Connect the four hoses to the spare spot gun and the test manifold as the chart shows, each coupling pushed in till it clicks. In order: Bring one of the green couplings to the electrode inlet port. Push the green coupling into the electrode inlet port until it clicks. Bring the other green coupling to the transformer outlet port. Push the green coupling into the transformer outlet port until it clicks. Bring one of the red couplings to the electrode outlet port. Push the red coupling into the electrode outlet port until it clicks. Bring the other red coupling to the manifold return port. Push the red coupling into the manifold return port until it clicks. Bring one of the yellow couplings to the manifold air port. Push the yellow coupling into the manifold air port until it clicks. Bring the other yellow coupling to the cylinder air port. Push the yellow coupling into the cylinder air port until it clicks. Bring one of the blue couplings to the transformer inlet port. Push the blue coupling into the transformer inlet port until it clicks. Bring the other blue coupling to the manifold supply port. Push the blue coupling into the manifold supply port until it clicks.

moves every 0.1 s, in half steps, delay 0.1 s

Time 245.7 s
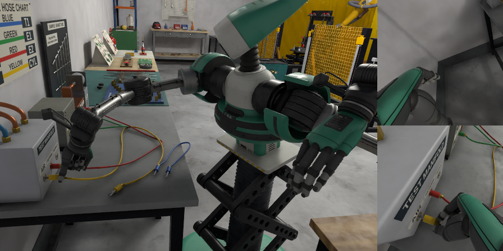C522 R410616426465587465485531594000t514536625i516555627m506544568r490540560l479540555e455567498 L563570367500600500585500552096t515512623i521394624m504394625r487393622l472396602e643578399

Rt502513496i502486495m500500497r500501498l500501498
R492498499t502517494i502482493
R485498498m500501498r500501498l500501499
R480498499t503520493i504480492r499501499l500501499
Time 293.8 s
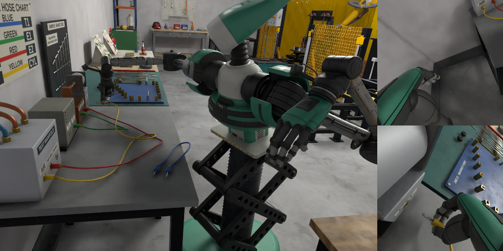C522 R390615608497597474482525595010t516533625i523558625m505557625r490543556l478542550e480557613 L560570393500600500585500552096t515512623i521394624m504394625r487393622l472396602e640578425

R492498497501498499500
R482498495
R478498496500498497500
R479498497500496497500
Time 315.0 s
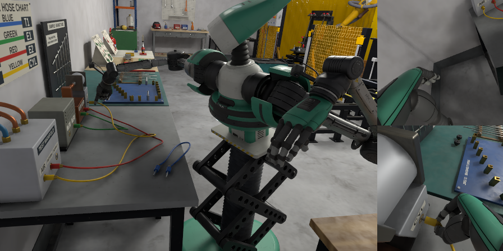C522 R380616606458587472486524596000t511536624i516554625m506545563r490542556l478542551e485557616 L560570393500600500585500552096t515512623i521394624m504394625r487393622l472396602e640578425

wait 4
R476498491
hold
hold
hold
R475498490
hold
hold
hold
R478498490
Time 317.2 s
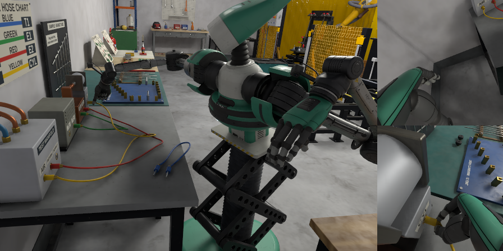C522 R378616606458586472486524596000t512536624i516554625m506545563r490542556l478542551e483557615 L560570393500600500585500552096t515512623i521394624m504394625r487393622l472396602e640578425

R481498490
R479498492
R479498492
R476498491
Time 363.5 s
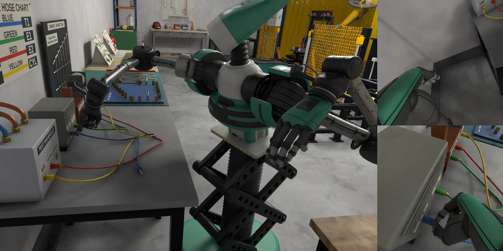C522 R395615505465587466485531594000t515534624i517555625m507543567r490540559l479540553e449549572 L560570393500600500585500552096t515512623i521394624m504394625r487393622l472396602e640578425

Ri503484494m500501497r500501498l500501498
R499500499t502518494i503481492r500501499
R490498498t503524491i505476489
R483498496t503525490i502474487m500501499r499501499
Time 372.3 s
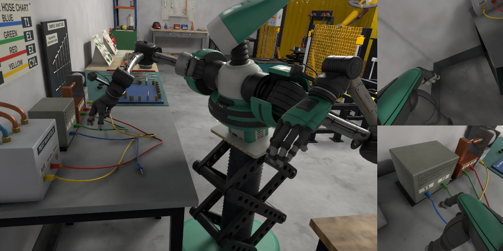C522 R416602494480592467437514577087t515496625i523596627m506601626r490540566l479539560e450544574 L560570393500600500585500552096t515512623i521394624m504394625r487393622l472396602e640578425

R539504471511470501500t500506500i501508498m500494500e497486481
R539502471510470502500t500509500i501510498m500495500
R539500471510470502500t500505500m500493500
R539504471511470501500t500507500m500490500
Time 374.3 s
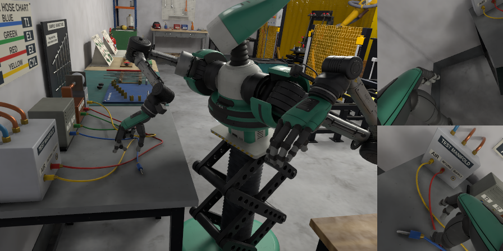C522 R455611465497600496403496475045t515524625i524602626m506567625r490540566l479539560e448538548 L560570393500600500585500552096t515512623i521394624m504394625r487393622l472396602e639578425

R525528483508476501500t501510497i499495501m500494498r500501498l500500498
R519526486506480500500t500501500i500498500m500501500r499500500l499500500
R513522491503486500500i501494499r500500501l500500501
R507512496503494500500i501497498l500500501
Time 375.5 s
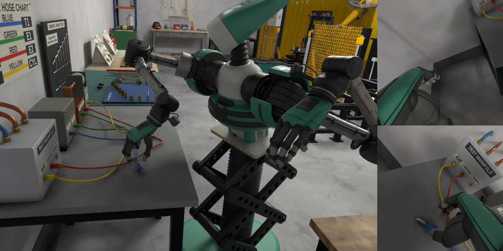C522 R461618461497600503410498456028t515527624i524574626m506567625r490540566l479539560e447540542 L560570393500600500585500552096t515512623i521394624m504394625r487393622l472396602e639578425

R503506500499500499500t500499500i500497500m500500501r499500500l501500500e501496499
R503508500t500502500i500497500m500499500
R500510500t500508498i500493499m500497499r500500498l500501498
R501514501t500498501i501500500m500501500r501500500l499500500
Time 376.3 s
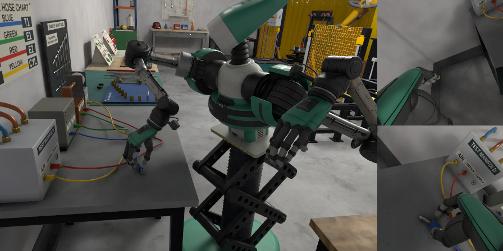C522 R462622461497600502410499456024t515528624i524567626m506566625r490540566l479539560e447541541 L559571393500600500585500552096t515512623i521394624m504394625r487393622l472396602e640578426

R500506500
R500504500
R500504500
R500504500
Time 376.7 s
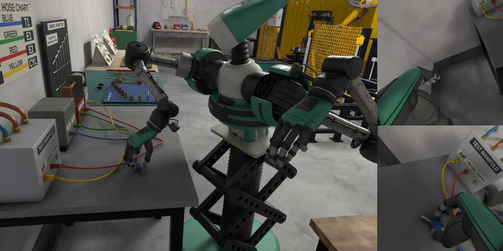C522 R462623461497600502410499456025t515527624i524567626m506566625r490540566l479539560e447542540 L560570393500600500585500552096t515512623i521394624m504394625r487393622l472396602e640578426

R500504500
R500504500
R500504500
R500504500
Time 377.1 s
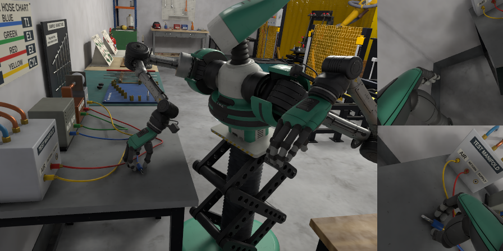C522 R461624461497600502410498456025t515527624i524567626m506566625r490540566l479539560e447543540 L560570393500600500585500552096t515512623i521394624m504394625r487393622l472396602e640578426

R500504500
R500506500
R501506501
R500500500
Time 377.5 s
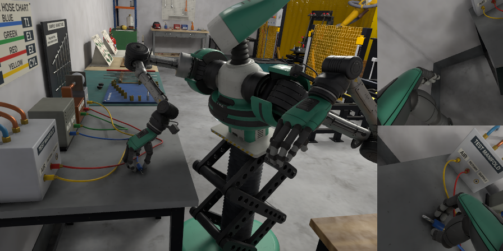C522 R461625461497600502410498456025t515527624i524567626m506566625r490540566l479539560e447544540 L560570393500600500585500552096t515512623i521394624m504394625r487393622l472396602e640578426

hold
hold
hold
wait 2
R501502501t500500501
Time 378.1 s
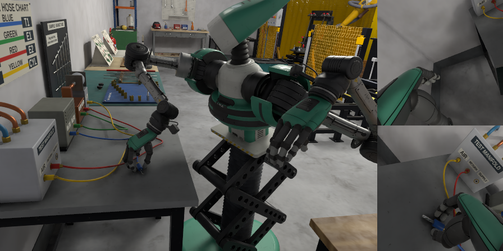C522 R461625460497600502410499456025t515527624i524567626m506566625r490540566l479539560e447544540 L560570393500600500585500552096t515512623i521394624m504394625r487393622l472396602e640578426

Rt500502501i500496500m500497500
Rt500505500i500494500m500495500
R500504503t500506500i500494500m500495500
R499504501t500506500i500494500m500495500
Rt500506500i500494500m500495500
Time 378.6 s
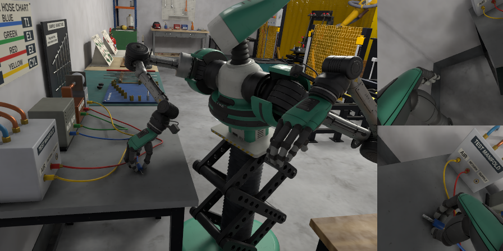C522 R462625461497600502410499456017t515530625i524561626m506562625r490540566l479539560e447544540 L560570393500600500585500552096t515512623i521394624m504394625r487393622l472396602e640578426

Ri500493500m500495500
Rt500507498i500497499m500498499
Rt501516495i499494497m500495497r500500498l500500498
Rt502525491i498490495m500491495r500500497
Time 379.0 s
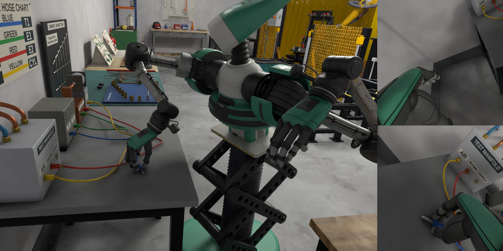C522 R462625461497600502410499456013t515530626i524557627m506559626r490540566l479539560e447544540 L560570393500600500585500552096t515512623i521394624m504394625r487393622l472396602e640578426

Rt503526490i497488495m499490495r500500497l501500497
Rr500500497
Rr500500497l501501497
Rr500500497
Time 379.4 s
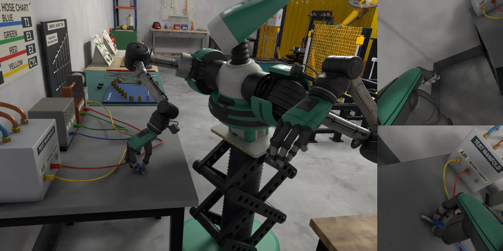C522 R462625461497600502410499456010t515533625i524558626m506559625r490540563l479539557e447544540 L560570393500600500585500552096t515512623i521394624m504394625r487393622l472396602e640578426

Rt503528489i498486495m500488494r500500497l500500498
R499498501t504531487i497484494m500486493r500501497l500500498
R499492501t504532486i497484493l500500498
R500486500r500501498l500501498
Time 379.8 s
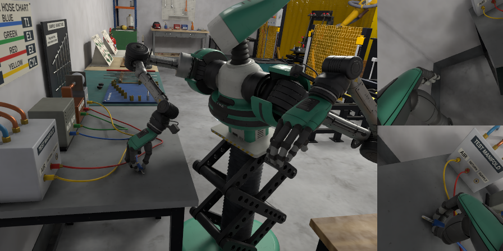C522 R462625461497600502410499456010t515533625i524557626m507559625r490540559l479540554e447544540 L560570393500600500585500552096t515512623i521394624m504394625r487393622l472396602e640578426

R501480501r500501498l500501498
R501476501
R500476500
R500486500t505532486r500502499l500501499
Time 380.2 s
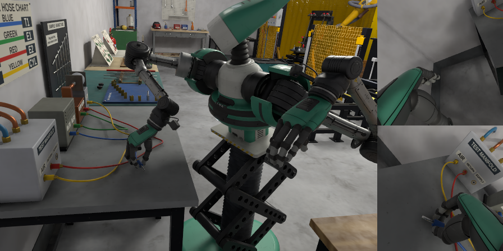C522 R462621461497600502410498456010t515533625i525557625m507559625r490541557l478541551e447542542 L560570393500600500585500552096t515512623i521394624m504394625r487393622l472396602e640578426

hold
hold
R496492498500506500500
R492486497499514499500
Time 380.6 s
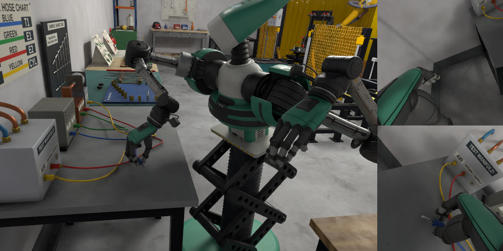C522 R462619461497600502410498456010t515533625i525557625m508559625r490543556l478542551e447541542 L560570393500600500585500552096t515512623i521394624m504394625r487393622l472396602e640578426

R486480493497522497500
R482476492495526497500e503490492
R479474492495528497500
R479476492496528496500
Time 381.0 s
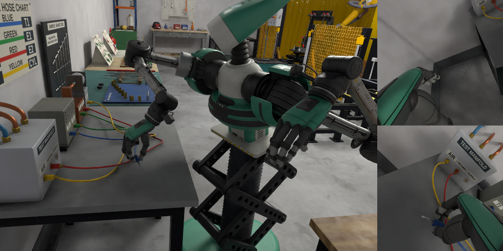C522 R459615460499600500405499470010t515533625i525557625m508559625r490543556l478542551e448540541 L560570393500600500585500552096t515512623i521394624m504394625r487393622l472396602e640578426

R479480494496528496500
R478480496496528496500
R476484494496528496500t506532485m498485492
R476488494497530497500
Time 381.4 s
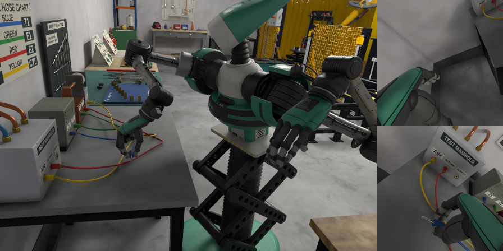C522 R454611458502600496400502490010t515533625i525557625m508559625r490543556l478542551e448540539 L560571393500600500585500552096t515512623i521394624m504394625r487393622l472396602e640577426

R478494496497530497500
R479496494495528497500e502500487
R479498497495528497500
R479498497496528496500
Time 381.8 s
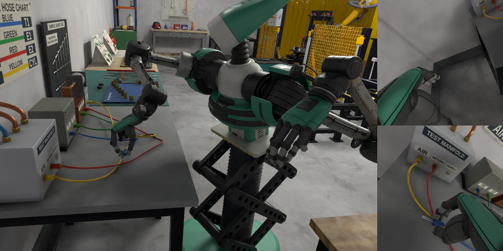C522 R449609457504600493401505512010t516533624i525557625m508559625r490543556l478542551e448540537 L560571393500600500585500552096t515512623i521394624m504394625r487393622l472396602e640578426

R478498496496528496500
R476500497496528496500
R476500500496528496500
R477498501496528496500
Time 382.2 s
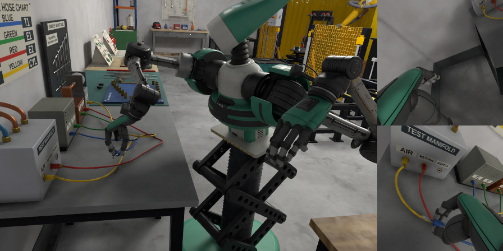C522 R444609456505599488406509533010t516533624i525557625m508559625r490543556l478542551e448542535 L560570393500600500585500552096t515512623i521394624m504394625r487393622l472396602e640578426

R477498501496528498500t506532486
R476500503496530498500e502500493
R476500503496530496500
R476498503496528496500
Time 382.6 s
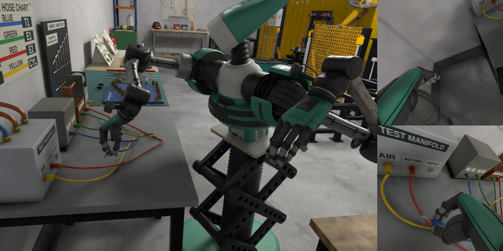C522 R439609456505599484415513552010t516533624i525557625m508559625r490543556l478542551e448543533 L560570393500600500585500552096t515512623i521394624m504394625r487393622l472396602e640578426

R476500503496528496500
R473500503496528496500
R473498503496528496500
R476498503495528497500
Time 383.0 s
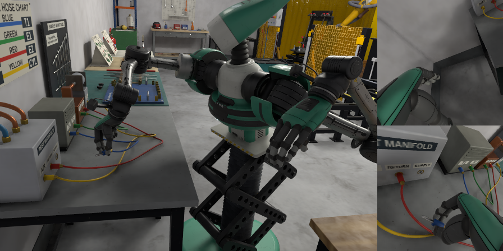C522 R434609456505598480429517568010t516533624i525557625m508559625r490543556l478542551e448545532 L560570393500600500585500552096t515512623i521394624m504394625r487393622l472396602e640578426

R476502503495528497500
R473504503496530496500
R471504504496530496500
R473506505496528496500e502504493
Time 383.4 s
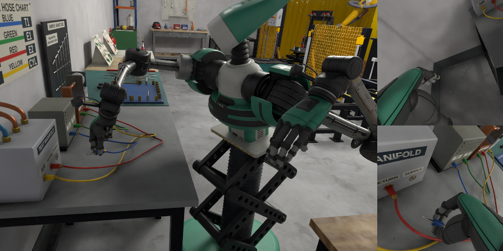C522 R428609457503597476446522581010t516533624i525557625m508559625r490543556l478542551e449547531 L560570393500600500585500552096t515512623i521394624m504394625r487393622l472396602e640578426

R474510507495528497500
R474510507495528497500
R473512508496528496500
R471510510496528496500
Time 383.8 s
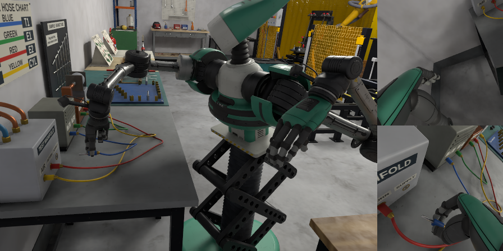C522 R422611458500596472465526590010t516533625i525557625m508559625r490543556l478542551e449549530 L560570393500600500585500552096t515512623i521394624m504394625r487393622l472396602e640577426

R474512510497526497500t507532486m497484491
R477510507496524498500
R483508505496518498500
R488506505499512499500t505532486m500486493
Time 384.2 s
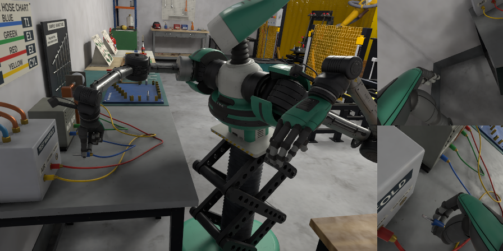C522 R416614459497595470484529594010t517533625i525558626m506558625r490543556l478542551e449552529 L560570393500600500585500552096t515512623i521394624m504394625r487393622l472396602e640577426

R494504502499506499500
hold
hold
hold
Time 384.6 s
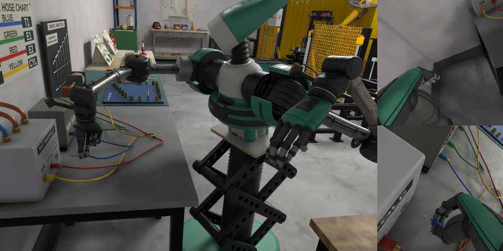C522 R414615460496595469489531595010t518533625i525558626m508558624r490543556l478542551e449553528 L560570393500600500585500552096t515512623i521394624m504394625r487393622l472396602e640577426

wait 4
Rt503532486
hold
hold
hold
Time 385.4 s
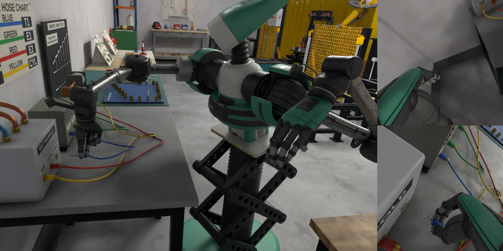C522 R414615460496595469489531595010t518533625i525558626m508558624r490543556l478542551e449553528 L560570393500600500585500552096t515512623i521394624m504394625r487393622l472396602e640577426

hold
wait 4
R493500498t502532486
R486500496501498499500
R483500496
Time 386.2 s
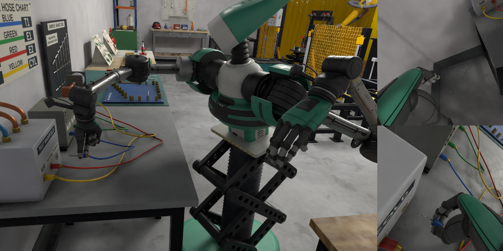C522 R413615460497595469489531595010t517533625i525558625m508558625r490543556l478542551e449553528 L560570393500600500585500552096t515512623i521394624m504394625r487393622l472396602e640577426

R483500499500498500500
R485498498499496499500
R483498496
R482498497500498500500
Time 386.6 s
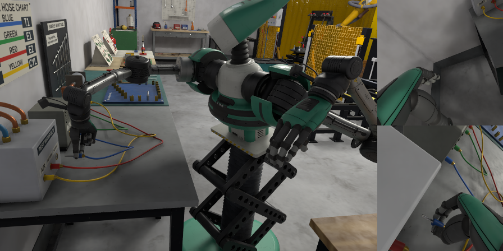C522 R410615459499595469487531594010t517533625i525557625m508558625r490543556l478542551e450553525 L560570393500600500585500552096t515512623i521394624m504394625r487393622l472396602e640577426

R482498497500498500500
R482498497501496499500
R485498498
R492498499
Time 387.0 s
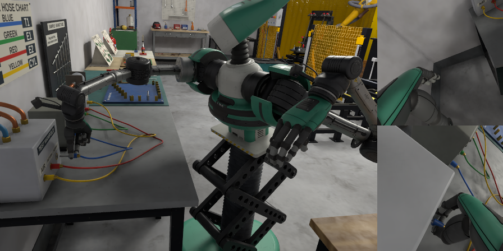C522 R406615458500595470485530594010t517533625i525557625m508558625r490543556l478542551e451554522 L560570393500600500585500552096t515512623i521394624m504394625r487393622l472396602e640577426

R497498500
hold
hold
hold
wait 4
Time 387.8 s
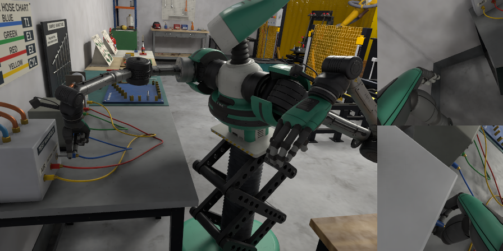C522 R405615458500595470485530594010t516533625i525557625m508558625r490543556l478542551e452554521 L560570393500600500585500552096t515512623i521394624m504394625r487393622l472396602e640577426

hold
R500500500
R499500499
R497500497500498500500
R497500497
R497500497
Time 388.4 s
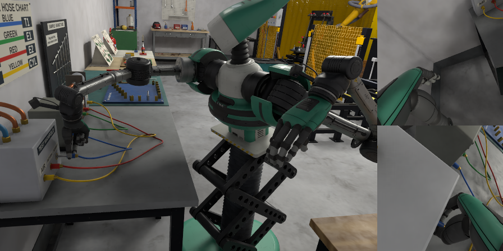C522 R404615458500595470484530594010t516533625i525557625m508559625r490543556l478542551e452554521 L560570393500600500585500552096t515512623i521394624m504394625r487393622l472396602e640577426

R496500498499500501500
R496500498
R494498500
R493498498
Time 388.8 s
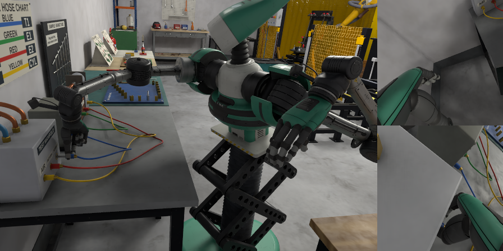C522 R403615457500595469484530594010t516533624i525557625m508559625r490543556l478542551e452554520 L560570393500600500585500552096t515512623i521394624m504394625r487393622l472396602e640577426

R493498498
R500500500
hold
hold
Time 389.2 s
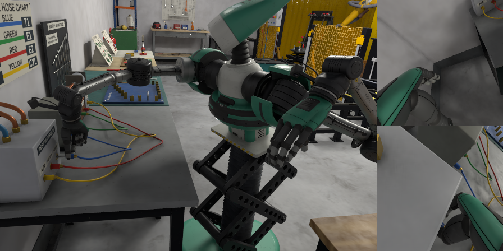C522 R403615457500595469484530594010t515533624i525557625m508559625r490543556l478542551e452554520 L560570393500600500585500552096t515512623i521394624m504394625r487393622l472396602e640577426

R500498500
Rt506531486i496485494m497484492
hold
hold
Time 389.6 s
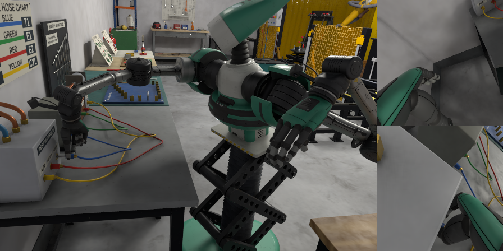C522 R403615457500595469484530594010t515533624i524557625m507559625r490543556l478542551e452554520 L560570393500600500585500552096t515512623i521394624m504394625r487393622l472396602e640577426

Rt506531486i497484493m499485492
hold
Rm500486493
hold
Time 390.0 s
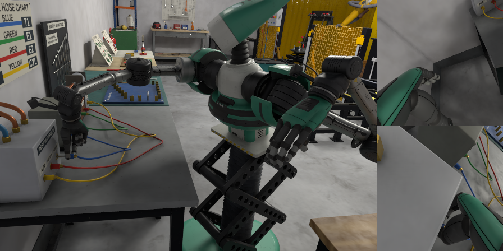C522 R403615457500595469484530594010t516533624i524558625m505558625r490543556l478542551e452554520 L560570393500600500585500552096t515512623i521394624m504394625r487393622l472396602e640577426

hold
hold
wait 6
Rt503531486
hold
